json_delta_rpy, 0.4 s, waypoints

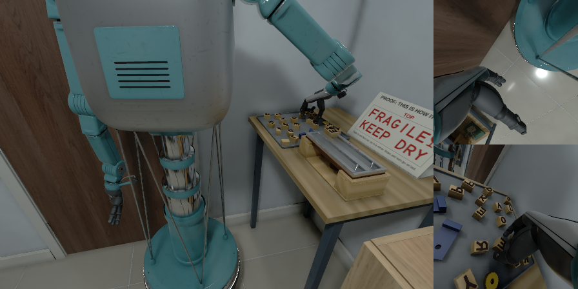R 303 -535 833, 0 0 -100, 50 87 0, 26, tips 15 18 124, 15 75 126, 7 43 74. L -74 279 542, -82 -3 -57, -54 -29 79, 96, tips 15 12 123, 21 -106 124, 4 -106 125. Base. Camera -648 -204 1268, 85 8 -52, 8 -100 -3

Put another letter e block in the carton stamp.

{"right": {"position": {"x": -0.2, "y": 0.1, "z": -5.5}, "rotation": {"roll": -0.1, "pitch": 0.0, "yaw": 0.0}, "thumb": {"thumb_x": 0.1, "thumb_y": 1.4, "thumb_z": 0.0}, "index": {"index_x": 0.0, "index_y": -1.5, "index_z": 0.0}, "middle": {"middle_x": 0.0, "middle_y": 0.0, "middle_z": 0.1}}, "left": {"position": {"x": -0.6, "y": -0.1, "z": 0.0}, "rotation": {"roll": 0.0, "pitch": -0.2, "yaw": 0.0}, "thumb": {"thumb_x": 0.0, "thumb_y": -0.1, "thumb_z": 0.0}}, "base": {"forward": -0.5, "left": 0.6, "turn_left": 0.0}}
